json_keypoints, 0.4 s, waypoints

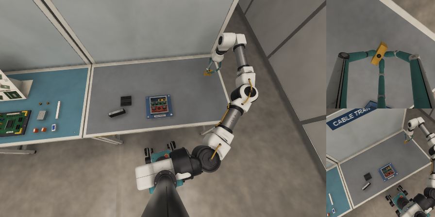R 644 -542 108, 0 0 -100, -99 11 0, 19, tips 0 -19 200, 11 9 198, -10 9 198. Base. Camera 95 -24 944, 35 -8 -93, -23 -97 -1
{"arm": {"points": [644.2, -541.6, 227.9, 663.7, -543.8, 107.9, 624.9, -539.3, 107.9], "thumb": [0.0, -19.3, 199.6], "index": [11.3, 9.4, 198.0], "middle": [-10.0, 9.5, 198.1]}, "base": [0.0, 0.0, 0.000]}

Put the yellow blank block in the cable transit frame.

{"arm": {"points": [624.4, -468.3, 268.7, 635.3, -462.9, 148.7, 613.4, -473.4, 148.7], "thumb": [0.0, -11.2, 197.3], "index": [8.4, 5.4, 197.1], "middle": [-6.8, 4.1, 196.5]}, "base": [0.0, 0.1, 0.000]}
